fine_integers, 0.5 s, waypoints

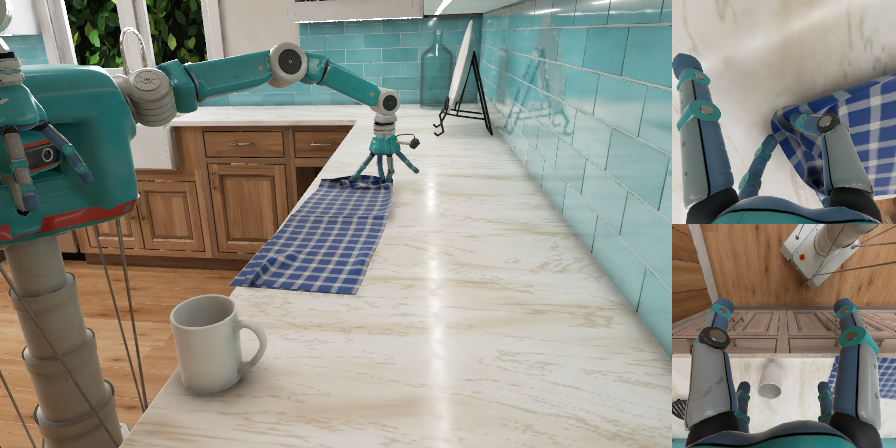R 418 1 233, 0 0 -100, 0 100 0, 126, tips 0 -73 123, 72 0 123, 0 72 123, -72 0 123. L 128 858 19, -1 3 -100, 94 -34 -1, 24, tips 0 19 124, 95 0 110, 0 -19 123, -96 0 109. Camera 1141 -23 401, -77 53 -36, 58 81 -3
41831,77,23313,7,-31396,-8,12610,0,-7254,12323,7235,0,12329,0,7235,12329,-7236,0,12329,12850,85812,1875,-25515,-17884,-183,2398,0,1862,12358,9494,0,10974,0,-1876,12340,-9590,0,10890

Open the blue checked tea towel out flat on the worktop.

41822,76,23281,5,-31402,0,12610,0,-7253,12323,7235,0,12329,0,7235,12329,-7235,0,12329,10025,89192,2353,-24860,-17780,-1078,2383,0,1851,12360,9697,0,10773,0,-1934,12335,-9629,0,10874
